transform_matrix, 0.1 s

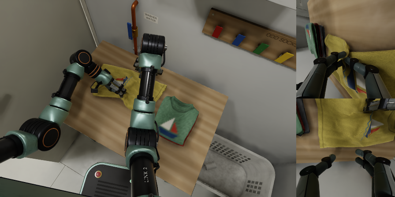R 626 -131 927, 20 9 -97, 17 98 13, 48, tips 0 -33 145, 12 32 147, -12 32 147. L 528 -23 843, -19 -68 -71, 19 68 -70, 0, tips 0 5 142, 12 -6 144, -12 -8 145. Base. Camera 193 -202 1608, 40 6 -91, 19 -98 2
right matrix: -0.964 0.169 0.204 0.626 0.191 0.977 0.094 -0.131 -0.184 0.130 -0.974 0.927; gripper: 0.048; thumb: 0.000 -0.033 0.145; index: 0.012 0.032 0.147; middle: -0.012 0.032 0.147
left matrix: -0.963 0.193 -0.186 0.528 0.268 0.684 -0.678 -0.023 -0.003 -0.703 -0.711 0.843; gripper: 0.000; thumb: 0.000 0.005 0.142; index: 0.012 -0.006 0.144; middle: -0.012 -0.008 0.145
base: 0.000 0.000 0.000

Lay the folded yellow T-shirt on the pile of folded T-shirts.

right matrix: -0.968 0.203 0.146 0.635 0.219 0.970 0.103 -0.110 -0.121 0.132 -0.984 0.909; gripper: 0.050; thumb: 0.000 -0.034 0.145; index: 0.012 0.033 0.147
left matrix: -0.964 0.192 -0.185 0.528 0.266 0.684 -0.679 -0.023 -0.003 -0.704 -0.710 0.843; thumb: 0.000 -0.015 0.130; index: 0.012 0.011 0.136; middle: -0.012 0.012 0.135
